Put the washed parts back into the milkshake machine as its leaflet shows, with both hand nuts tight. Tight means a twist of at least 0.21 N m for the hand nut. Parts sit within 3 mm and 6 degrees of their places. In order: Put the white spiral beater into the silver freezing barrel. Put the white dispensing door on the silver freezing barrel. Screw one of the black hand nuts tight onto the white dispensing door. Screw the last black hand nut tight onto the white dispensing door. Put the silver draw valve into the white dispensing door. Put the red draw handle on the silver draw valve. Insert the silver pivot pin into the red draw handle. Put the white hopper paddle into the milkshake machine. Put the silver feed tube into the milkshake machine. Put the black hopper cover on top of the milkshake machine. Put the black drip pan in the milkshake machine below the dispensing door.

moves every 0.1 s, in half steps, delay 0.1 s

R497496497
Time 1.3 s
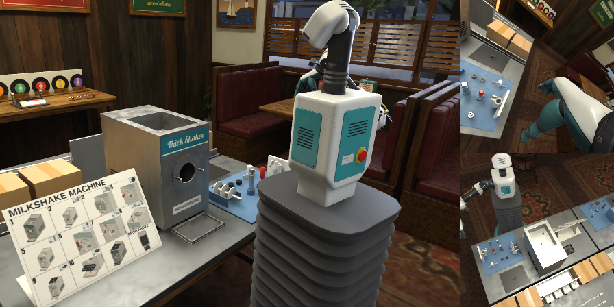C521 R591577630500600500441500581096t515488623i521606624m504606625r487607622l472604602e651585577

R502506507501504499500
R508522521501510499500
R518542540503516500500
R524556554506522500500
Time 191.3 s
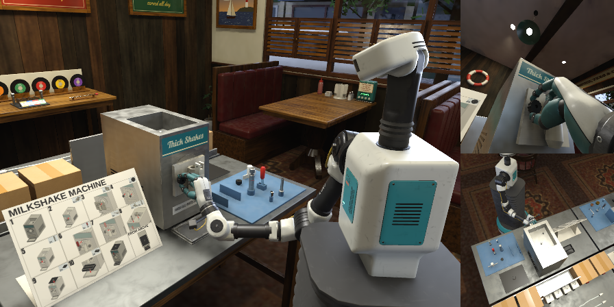C521 R463635527426500567517403519013t515526624i526564626m506545569r490542562l478541556e574657492

Ri494481493
hold
Rt503500500i496499500
Rt502497500i499501500
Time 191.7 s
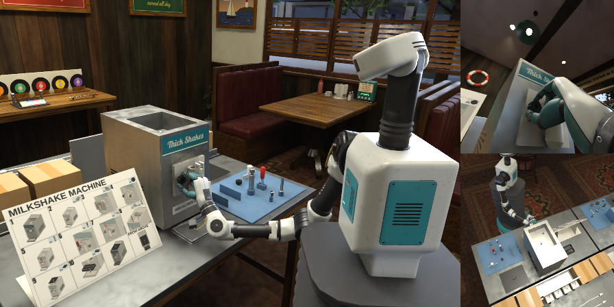C521 R463634527426500567517403519013t524527624i516566625m506545569r490542562l478541556e573657492

Rt501495500i499503500
Rt498495500i501502500
Rt491497500i508501500
Rt484501500i515498500
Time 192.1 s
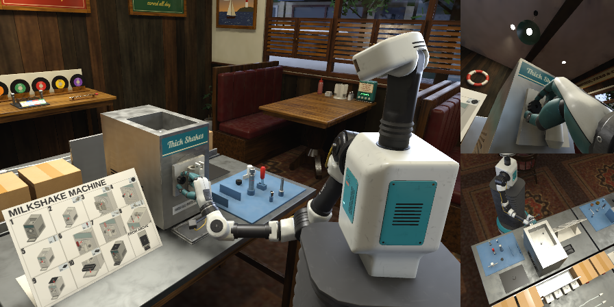C521 R463635527426500567517403519020t524522624i516570626m506545569r490542562l478541556e574657492

Rt482505500i517495499
Rt488507500i510493499
Rt499511499i500489498
Rt508516497i492484496
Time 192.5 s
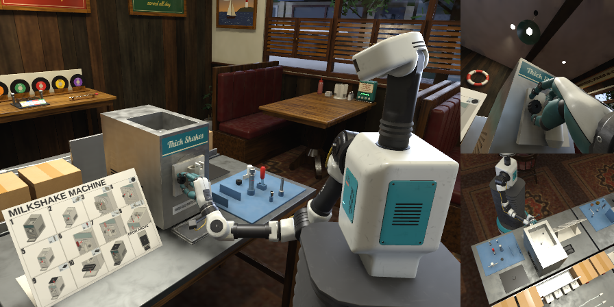C521 R463635527426500567517403519012t505527624i533564625m506545569r490542562l478541556e574657492

Rt511519496i490482495
Rt514514497i492486495
Rt514514497
Rt514516496i492486494
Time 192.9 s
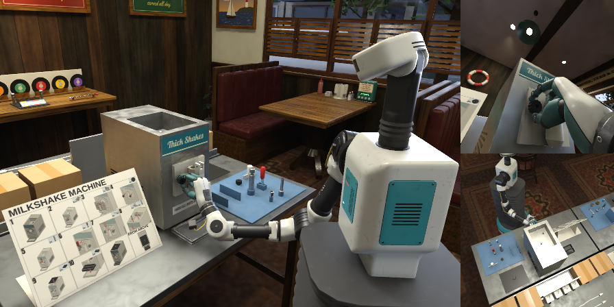C521 R463635527426500567517403519009t508528625i530560625m506545569r490542562l478541556e574657492

Rt513517494i491485493
Rt512518493
Rt512519493i493483493
Rt509520493i494482493
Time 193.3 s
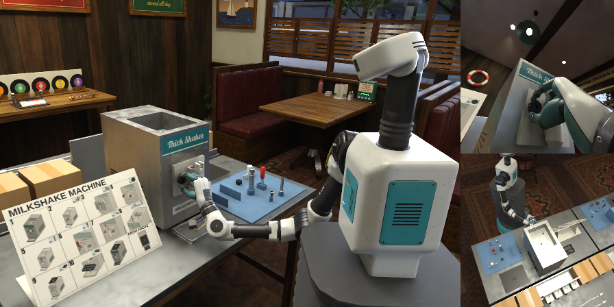C521 R463634527426500567517403519013t517527624i524564626m506545569r490542562l478541556e573657492

Rt508520494
Ri498480494
Rt501498500i497501500
Rt500494500i498504500
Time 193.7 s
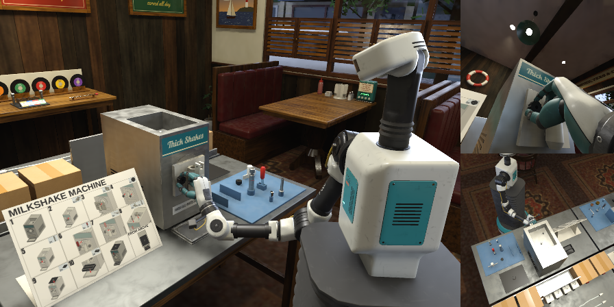C521 R463634527426500567517403519011t526529624i516566626m506545569r490542562l478541556e573657492

R501500498t498493500
Rt493495500i505502499
Rt486499500i513499500
Rt482503500i517496500
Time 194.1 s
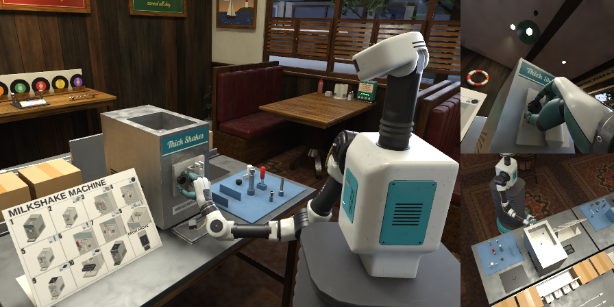C521 R463635527426500567517403519020t522522624i518570625m506545569r490542562l478541556e574657492

Rt485506500i513494500
Rt495509500i504491499
Rt505515498i495486497
Rt511519497i491482495
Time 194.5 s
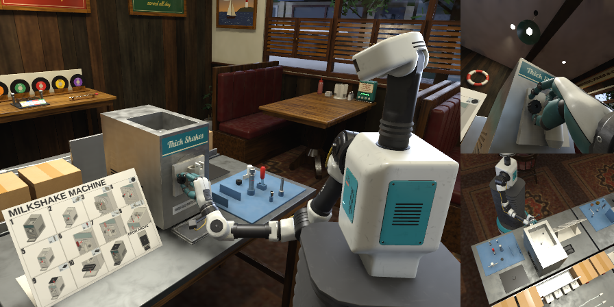C521 R463635527426500567517403519010t506528624i532562625m506545569r490542562l478541556e574657492

Rt514515497
Ri492486495
Rt514515496i491486494
Rt513516495
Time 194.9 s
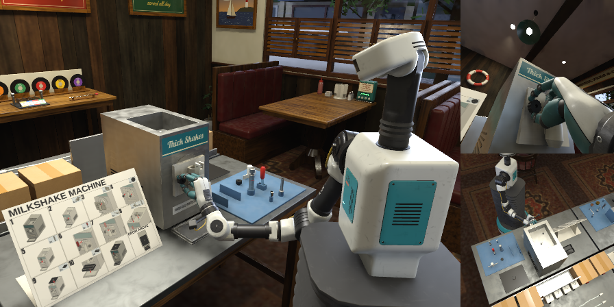C521 R463635527426500567517403519010t509528625i530561625m506545569r490542562l478541556e574657492

Rt513517494i491485493
Rt513519493i492484493
Ri492483493
Rt510520493i495481493
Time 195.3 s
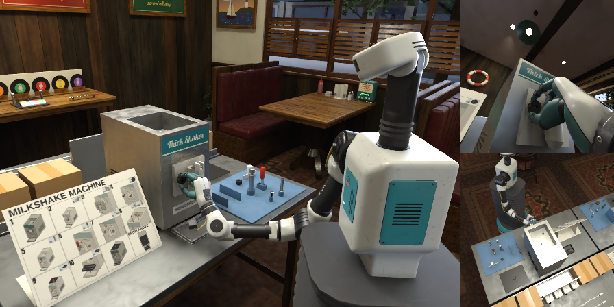C521 R463634527426500567517403519014t517526624i523565626m506545569r490542562l478541556e573657492

Ri497480493
Rt503500500i496499500
Rt502496500i498502500
Rt501495500i499503500
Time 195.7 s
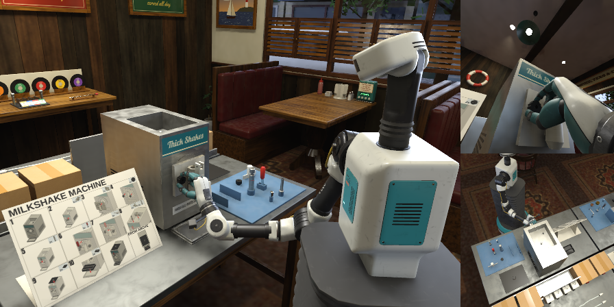C521 R463634527426500567517403519014t525527624i515567626m506545569r490542562l478541556e573657492

Rt497495500i503502500
Rt489498500i510501500
Rt483502500i516497500
Rt483505500i516494500
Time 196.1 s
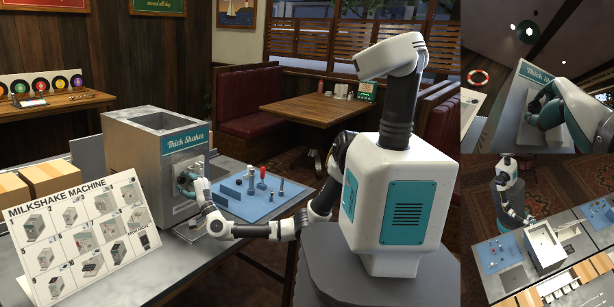C521 R463635527426500567517403519020t518522624i522570626m506545569r490542562l478541556e574657492

Rt491507500i508492499
Rt501512499i498488498
Rt509517497i492483495
Rt511519496i491483494
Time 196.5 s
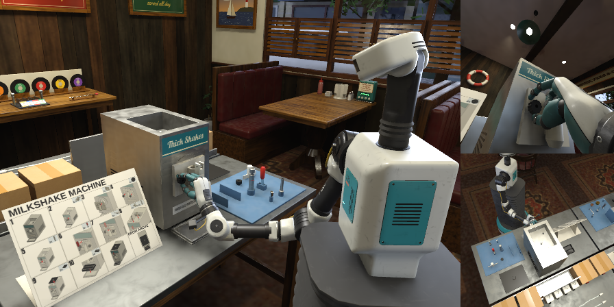C521 R463635527426500567517403519009t506528624i532560625m506545569r490542562l478541556e574657492

Rt513515497i492486495
Rt513515496i491486494
Rt514515495i491486494
Rt513517494i490486493
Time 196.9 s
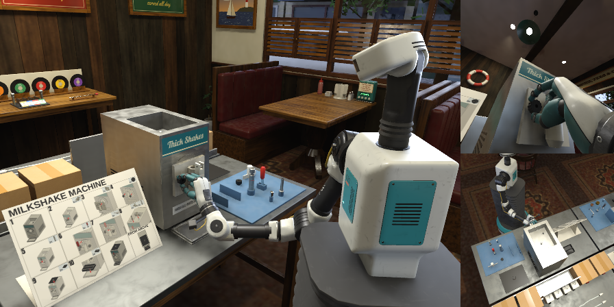C521 R463635527426500567517403519010t510528625i530560625m506545569r490542562l478541556e574657492

Rt513518494
Rt512519493i492483493
Ri494482494
Rt507520494i496481494
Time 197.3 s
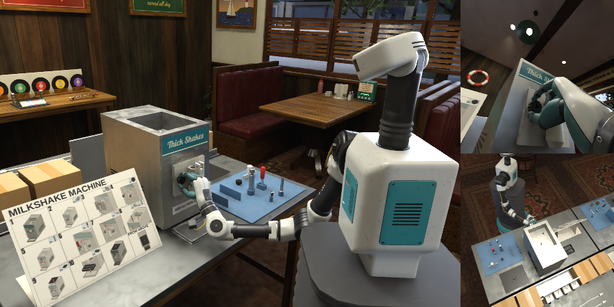C521 R463634527426500567517403519013t521527624i521565625m506545569r490542562l478541556e573657492

Ri499480494
Rt501496500i498501500
Rt500493501i498504500
Rt497493500i499504499
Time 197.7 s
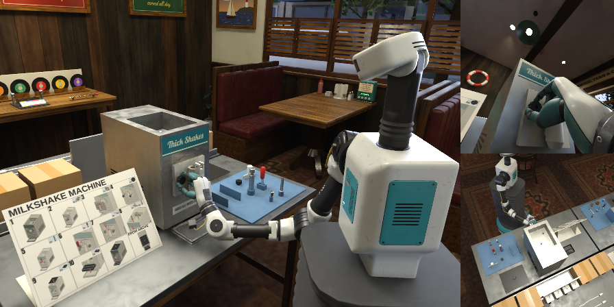C521 R463634527426500567517403519013t527528624i516567626m506545569r490542562l478541556e573657492

Rt491495500i506502499
Rt484500500i514499500
Rt482504500i517495500
Rt487506500i512493500
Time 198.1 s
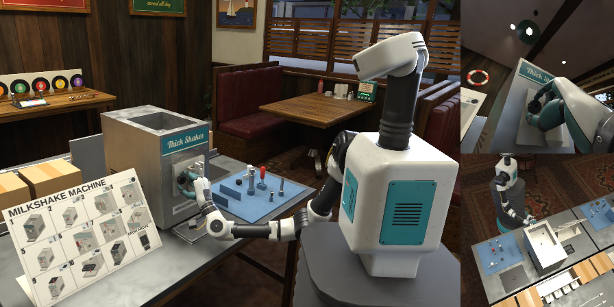C521 R463635527426500567517403519020t514523624i525569626m506545569r490542562l478541556e574657492

Rt497510499i502490499
R501496498t507516498i494485497
Rt511519496i491482494
Rt514515497i492486495
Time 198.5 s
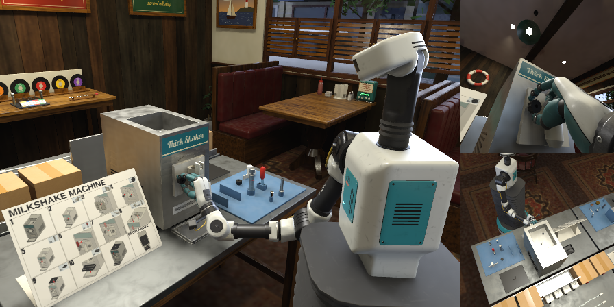C521 R463635527426500567517403519008t506529624i532560625m506545569r490542562l478541556e574657492

Ri491486495
Rt514515496i491486494
Rt513516495i491485494
Rt513518494i491484493
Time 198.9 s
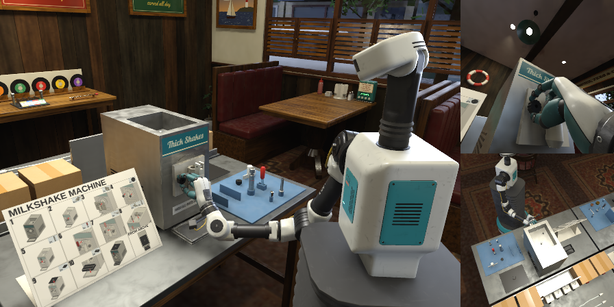C521 R463635527426500567517403519011t511527625i529562626m506545569r490542562l478541556e574657492

Rt512519493
Rt511520493i493482493
Rt509521493
Rt507521493i497480493
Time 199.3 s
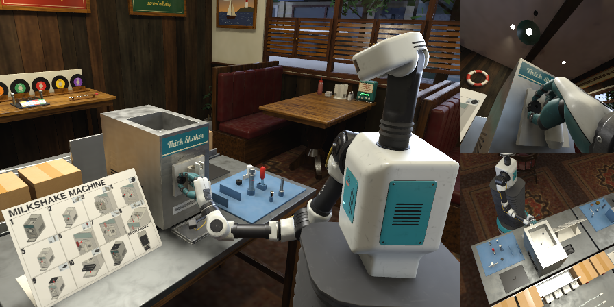C521 R463634527426500567517403519014t520526624i519565626m506545569r490542562l478541556e573657492

Rt503499500i497500500
Rt502496500i498503500
Rt500495500i499503500
Rt495496500i504502500
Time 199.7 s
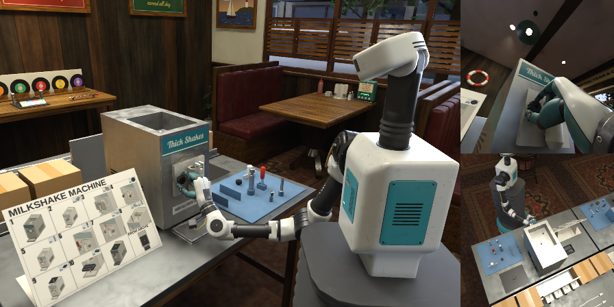C521 R463634527426500567517403519017t525525624i515569626m506545569r490542562l478541556e573657492

Rt487498500i511500500
Rt483502500i517497500
Rt484505500i515494499
Rt493508500i507492499
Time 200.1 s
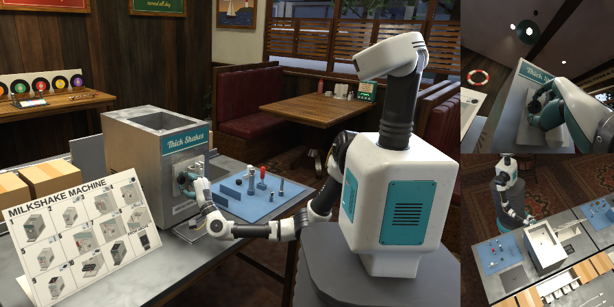C521 R463635527426500567517403519018t510523624i529568626m506545569r490542562l478541556e573657492

Rt503514498i496487497
Rt510518496i491482495
Rt514515497i492485495
Ri492486495
